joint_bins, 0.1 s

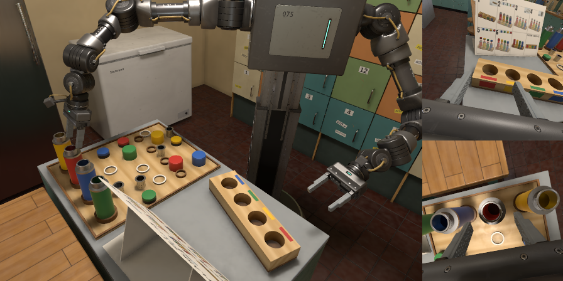R joints 98 83 -126 73 -48 -1 -56, 410 -765 961, 23 -20 -95, -65 -76 0, 74. L joints 25 34 -51 99 -21 -10 41, 543 71 931, 52 -77 -37, -83 -56 0, 74. Torso joints 855. Base. Camera 1185 -211 1550, -82 -7 -57, -11 99 3

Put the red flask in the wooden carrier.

120 124 126 123 136 132 130 172 128 128 128 128 128 128 128 172 128 128 128 128
